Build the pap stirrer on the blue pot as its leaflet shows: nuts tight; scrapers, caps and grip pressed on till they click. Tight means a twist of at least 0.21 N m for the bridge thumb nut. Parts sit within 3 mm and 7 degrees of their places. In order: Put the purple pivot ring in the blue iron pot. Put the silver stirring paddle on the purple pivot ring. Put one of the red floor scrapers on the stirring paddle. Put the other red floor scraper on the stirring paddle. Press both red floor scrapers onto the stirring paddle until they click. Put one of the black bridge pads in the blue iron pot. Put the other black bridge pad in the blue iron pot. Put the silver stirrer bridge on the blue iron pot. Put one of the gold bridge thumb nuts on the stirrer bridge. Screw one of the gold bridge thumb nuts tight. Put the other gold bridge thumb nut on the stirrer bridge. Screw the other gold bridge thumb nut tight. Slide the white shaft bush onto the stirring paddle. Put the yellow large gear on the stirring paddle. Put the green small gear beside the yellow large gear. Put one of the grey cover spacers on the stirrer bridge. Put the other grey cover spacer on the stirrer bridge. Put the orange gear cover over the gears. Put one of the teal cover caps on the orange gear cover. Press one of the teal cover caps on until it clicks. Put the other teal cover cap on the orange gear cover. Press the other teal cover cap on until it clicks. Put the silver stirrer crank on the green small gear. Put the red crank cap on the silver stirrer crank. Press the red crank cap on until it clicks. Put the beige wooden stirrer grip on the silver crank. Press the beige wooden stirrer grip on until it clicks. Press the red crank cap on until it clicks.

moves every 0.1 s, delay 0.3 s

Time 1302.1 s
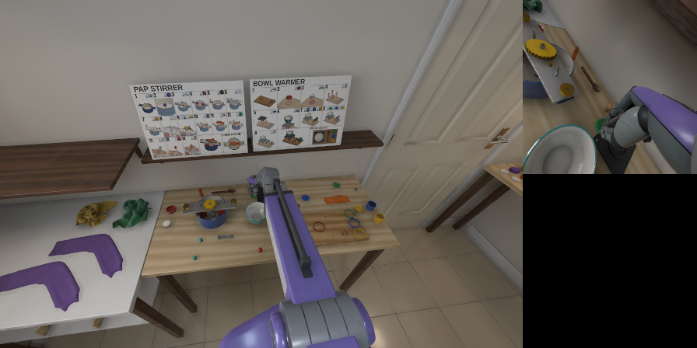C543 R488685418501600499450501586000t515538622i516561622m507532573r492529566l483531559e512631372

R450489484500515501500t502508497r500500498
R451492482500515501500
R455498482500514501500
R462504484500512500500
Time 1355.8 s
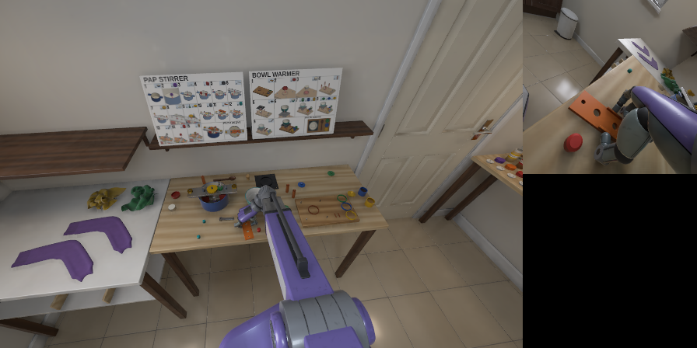C543 R481720388501600501404501472020t517520606i516577606m507532570r492528565l482531556e510661375

Rt499496501i500503502m500501511r500502509l500500505
Rt499499500m500502511l500501509
R500496500i500499500m500503508r500502506l500501505
R500488500i500499499m500503506r500501505l500502507
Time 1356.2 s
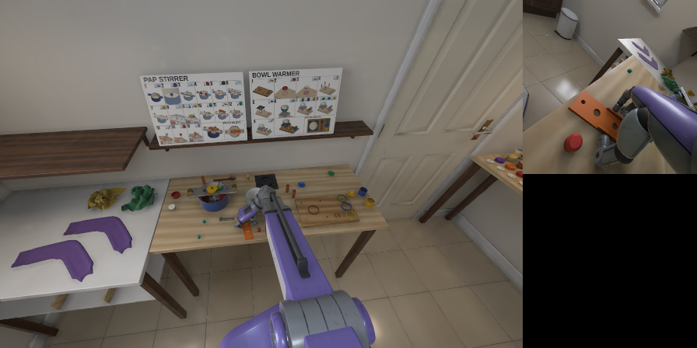C543 R481720388501600501404501472026t516515607i516580607m507533572r492528566l483530558e510661375

R500487500r500501503l500501505
R501492500r500501502l500501504
hold
hold
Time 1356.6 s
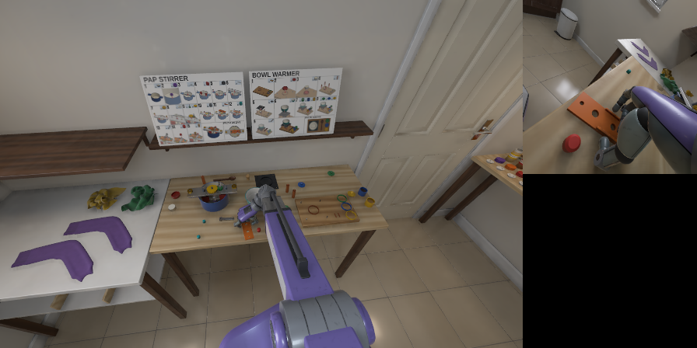C543 R481718388501600501404501473029t516514608i516581608m507536584r492531576l482531566e510659375

Rl500500501
R499495501500502500500t500499501i499502502
R497485504501504500500
R494480509501508500500
R489481515502514501500i500500501
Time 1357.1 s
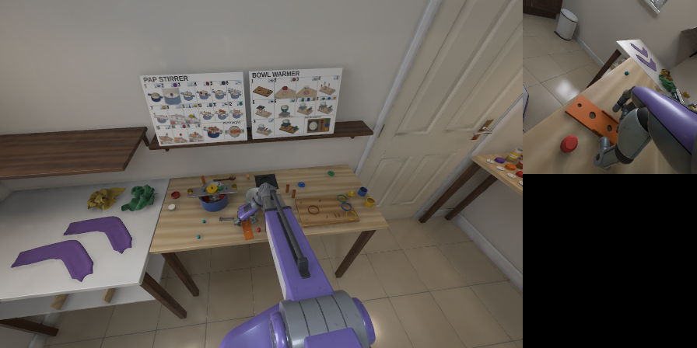C543 R481716388501600501404501472029t515514608i516580607m507536586r492532578l482532570e510657375

R486483519502518501500
R486483520503519500500
R487484520503520500500
R489484520503520500500
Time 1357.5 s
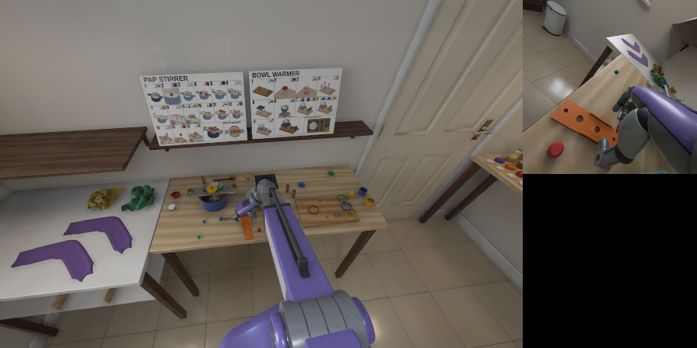C543 R478709392501600502401501484031t515514609i515582609m507536586r492532578l482532570e509652375

R491484520503520500500
R493485520503520500500
R494485520503520500500
R496485520503520500500
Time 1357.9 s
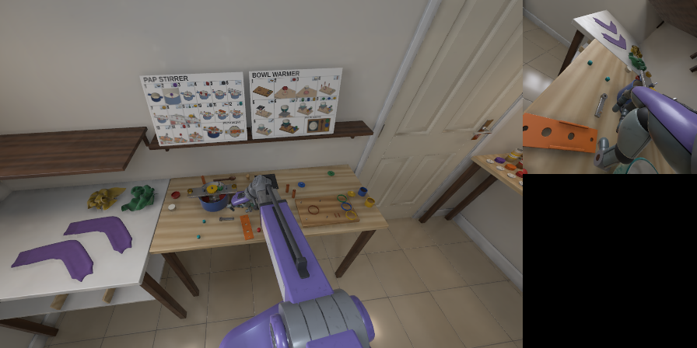C543 R473703401502600505401501513031t516514609i515582609m507536586r492532578l482532570e505646374

R497487518503519499500
R499489517503519499500
R501491516503520499500
R503493515503520498500
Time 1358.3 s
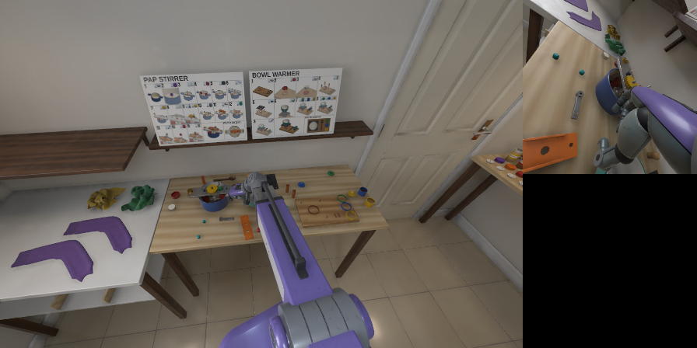C543 R470697409504600507409501541031t516514609i515582609m507536586r492532578l482532570e501641374

R504494513503520498500
R505495512503520498500
R507496511502520498500
R508497510502519498500
